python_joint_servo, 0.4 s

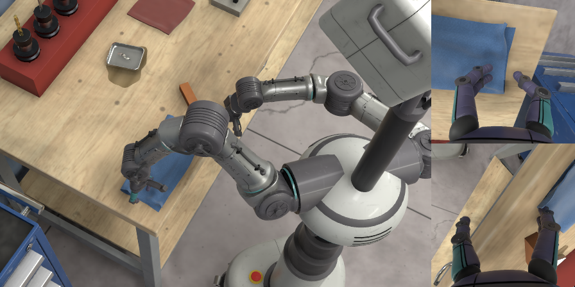R joints 81 -20 90 60 -98 -67 -10, 304 198 892, 5 37 -93, -1 93 37, 83, tips 0 -50 96, 8 49 97, -8 50 97. L joints 158 26 -57 115 11 -32 -114, 164 436 934, 0 -1 -100, -72 69 0, 26, tips 0 19 96, 8 -18 97, -8 -18 97. Torso joints 313. Camera -440 510 2334, 43 -18 -88, -29 -96 5
right.servo_j([1.413, -0.347, 1.574, 1.053, -1.713, -1.166, -0.169])
right.gripper.move(0.083)
right.move_thumb(0.000, -0.050, 0.096)
right.move_index(0.008, 0.049, 0.097)
right.move_middle(-0.008, 0.050, 0.097)
left.servo_j([2.749, 0.452, -0.994, 2.013, 0.190, -0.562, -1.985])
left.gripper.move(0.026)
left.move_thumb(0.000, 0.019, 0.096)
left.move_index(0.008, -0.018, 0.097)
left.move_middle(-0.008, -0.018, 0.097)
torso.move(0.313)

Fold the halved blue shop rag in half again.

right.servo_j([1.474, -0.317, 1.590, 1.118, -1.677, -1.225, -0.133])
right.gripper.move(0.080)
right.move_index(0.008, 0.033, 0.101)
right.move_middle(-0.008, 0.049, 0.097)
left.servo_j([2.755, 0.474, -0.994, 2.011, 0.189, -0.550, -1.992])
left.move_thumb(0.000, 0.020, 0.096)
left.move_middle(-0.008, -0.019, 0.097)
